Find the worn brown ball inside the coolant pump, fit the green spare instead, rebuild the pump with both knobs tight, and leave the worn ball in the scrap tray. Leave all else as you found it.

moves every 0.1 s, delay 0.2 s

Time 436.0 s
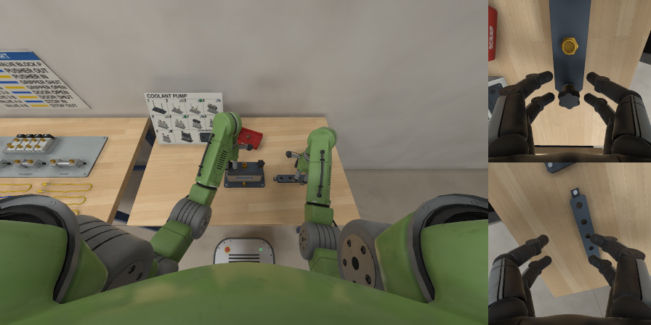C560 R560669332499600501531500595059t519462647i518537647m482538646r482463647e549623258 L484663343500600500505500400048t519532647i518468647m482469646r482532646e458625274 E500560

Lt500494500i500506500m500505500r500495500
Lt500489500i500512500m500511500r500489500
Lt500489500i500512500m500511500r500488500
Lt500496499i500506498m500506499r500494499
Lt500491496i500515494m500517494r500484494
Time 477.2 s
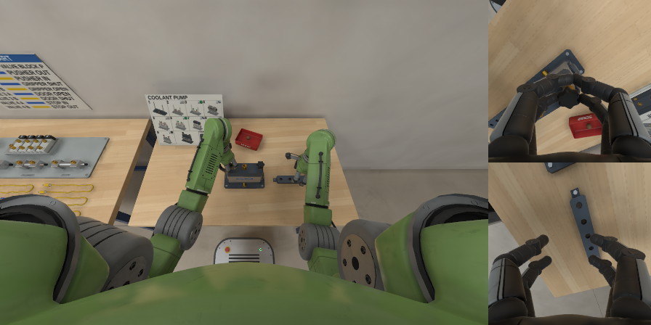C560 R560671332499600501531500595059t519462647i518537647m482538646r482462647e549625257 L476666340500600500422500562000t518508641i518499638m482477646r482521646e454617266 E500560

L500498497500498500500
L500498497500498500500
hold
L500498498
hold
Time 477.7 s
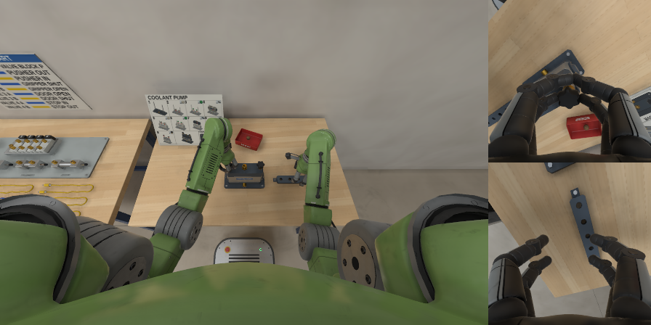C560 R560671332499600500531500595059t519462647i518537647m482538646r482462647e549625257 L476666339500600499419500558000t518508641i518499638m482477646r482521645e454617267 E500560

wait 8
L500498497501499499500
L501498497501497499500
L501498497500497500500
L501498498500497500500
L501498498
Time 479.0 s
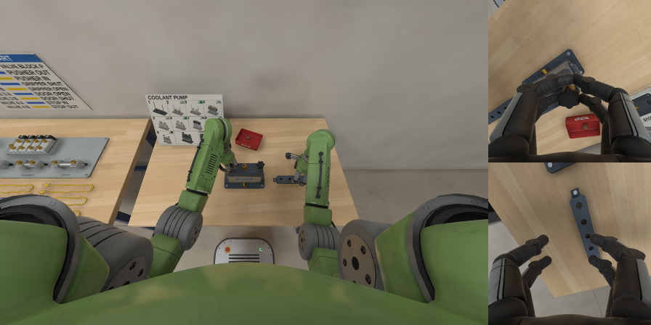C560 R560671332499600501531500595059t519462647i518537647m482538646r482462647e549625257 L476666339500600500418500557000t518508641i518499638m482477646r482522645e454617266 E500560

hold
hold
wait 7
L501498498500498500500
L501498497500496500500
L501498497501496500500
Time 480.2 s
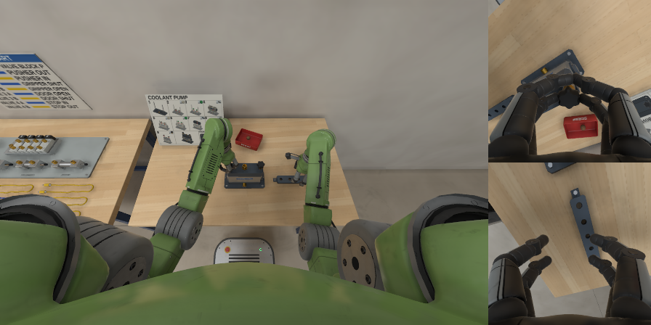C560 R560671332499600501531500595059t519462647i518537647m482538646r482462647e549625257 L476666339500600500416500554000t518508641i518499638m482477646r482522645e455617267 E500560

L500498498501496500500
hold
L500498498
hold
hold
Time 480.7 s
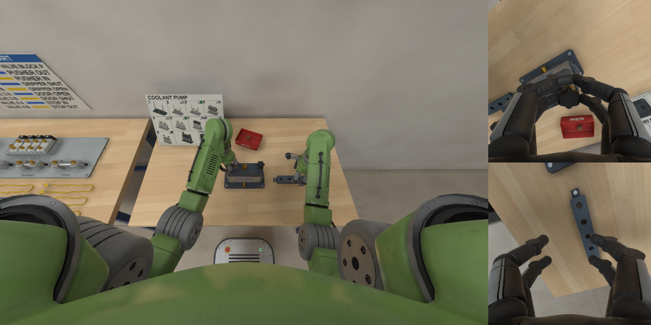C560 R560671332499600501531500595059t519462647i518537647m482538646r482462647e549625257 L476666339500600500413500550000t518508641i518499638m482477646r482521645e454618267 E500560

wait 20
L500498498500497500500
L501498498500495500500
L501498497500494500500
L501498497500494500500
hold
hold
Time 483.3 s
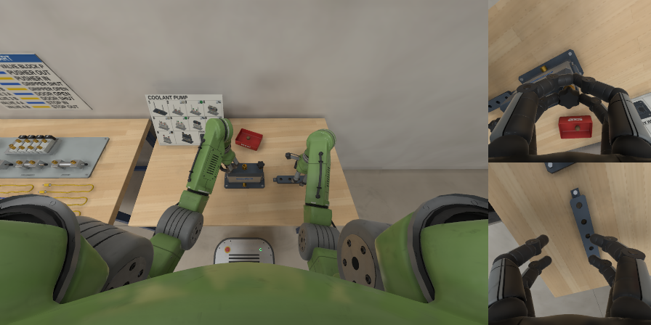C560 R560671332499600501531500595059t519462647i518537647m482538646r482462647e549625257 L477666339500600500411500546000t518508641i518499638m482477646r482522646e455618267 E500560

hold
L499498498501504499500
L499498499501508499500
L500498498500506500500
L500498498
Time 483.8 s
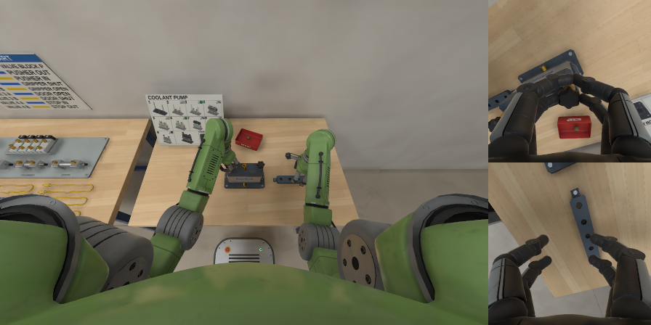C560 R560671332499600501531500595059t519462647i518537647m482538646r482462647e549625257 L477666339500600500412500547000t518508641i518499638m482477646r482522645e455618266 E500560

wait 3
Lt500487492i500517489m500542477r500459477
Lt500502500i500498501m500523491r500478491
Lt500521505i500475507m500497500r500504500
Lt500527505i500466508m500487501r500514501
Lt500522504m500485501r500515501
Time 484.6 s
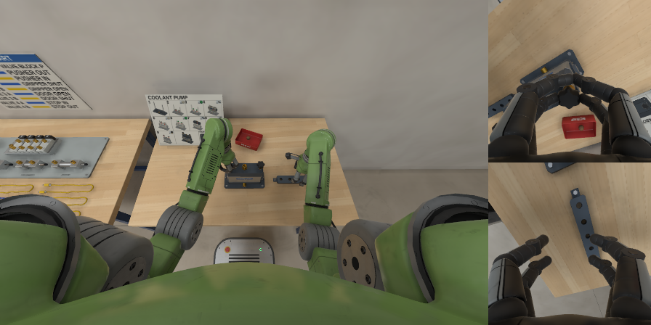C560 R560671332499600501531500595059t519462647i518537647m482538646r482462647e549625257 L476666339500600500415500552000t518509641i518498639m482477646r482522646e455618267 E500560

hold
Lm500496500r500504500
hold
Lm500501500r500499500
hold
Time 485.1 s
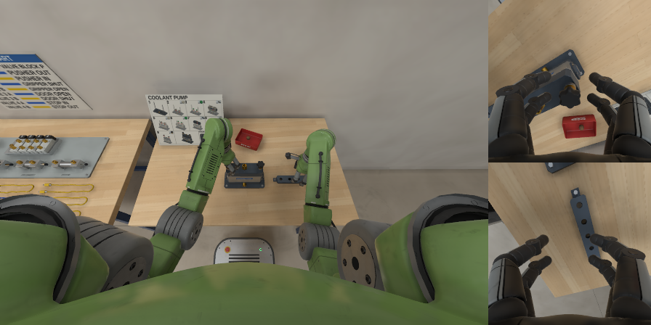C560 R560671333499600501531500595059t519462647i518537647m482538646r482462647e549625258 L476666339500600500415500552054t518536647i518465647m482463647r482537647e454618267 E500560

hold
hold
L499493499i500499500
L496485499
L488479498
L479477498t500501500i500499500m500499500r500501500
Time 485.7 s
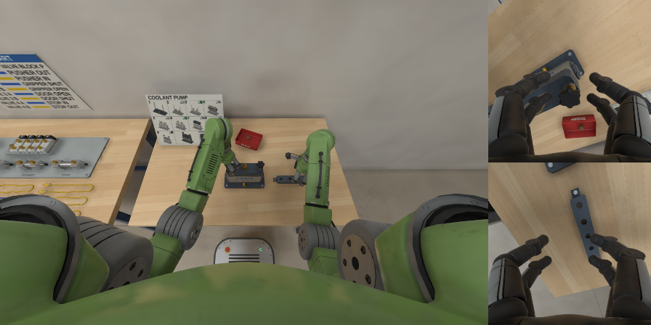C560 R560671332499600501531500595059t519462647i518537647m482538646r482462647e549625258 L476665339500600500414500552055t518536647i518465647m482464647r482536647e454617267 E500560

L470483497
L462491496t500501500i500499500
L460499494
L460505494
L460512493
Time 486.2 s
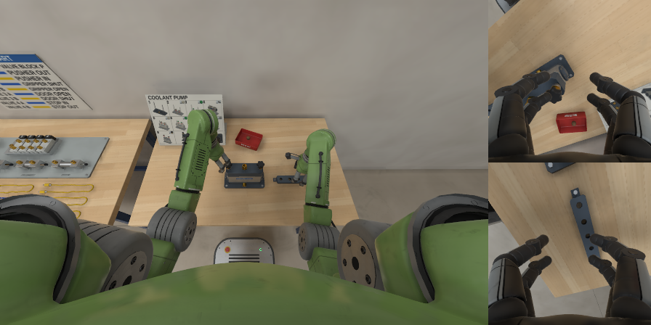C560 R560671332499600501531500595059t519462647i518537647m482538646r482462647e549625258 L464656338500600500414500552057t518537647i518464647m482463647r482537647e451613265 E500560

L461516492t500501500i500499500m500499500r500501500
L464518492
L468516493t500501500
L476514494i500499500
L484510496
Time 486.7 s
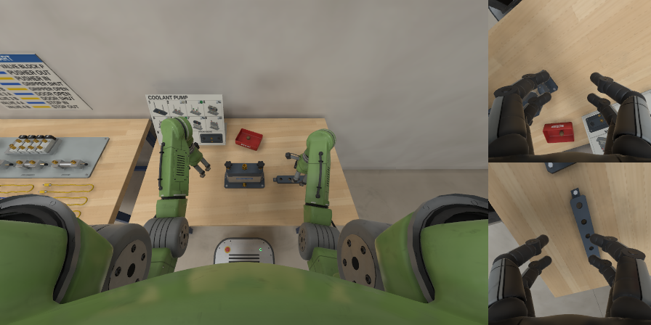C560 R560671333499600501531500595059t519462647i518537647m482538646r482462647e549625258 L443662335501600500415500552058t518537647i518463647m482463647r482537647e447615260 E500560

L492505498
hold
hold
hold
hold
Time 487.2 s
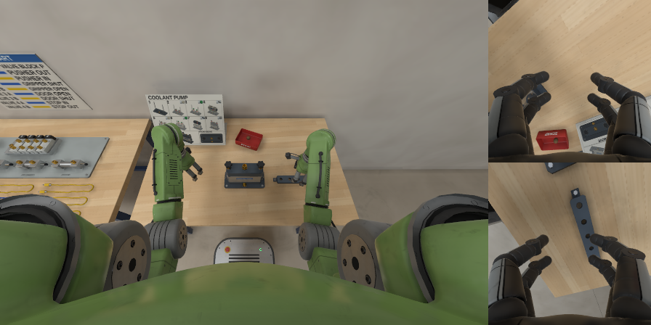C560 R560671333499600501531500595059t519462647i518537647m482538646r482462647e549625258 L436667334500600500415500552059t518538647i518462646m482462647r482538647e446617259 E500560

hold
hold
hold
hold
hold
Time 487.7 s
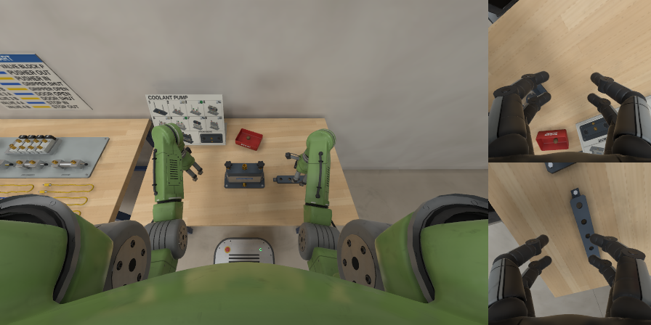C560 R560671333499600501531500595059t519462647i518537647m482538646r482462647e549625258 L436667334500600500415500552059t518538647i518462646m482462647r482538647e446617259 E500560

hold
hold
hold
hold
hold
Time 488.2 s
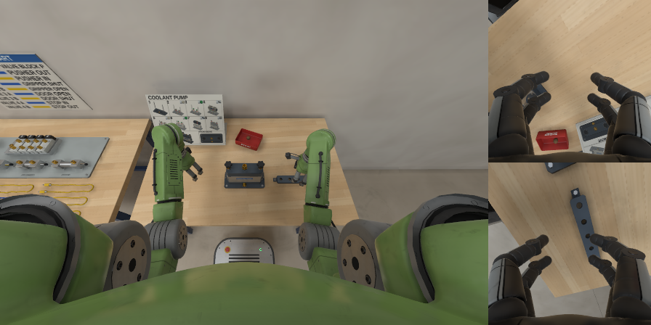C560 R560671333499600501531500595059t519462647i518537647m482538646r482462647e549625258 L436667334500600500415500552059t518538647i518462646m482462647r482538647e446617259 E500560

done
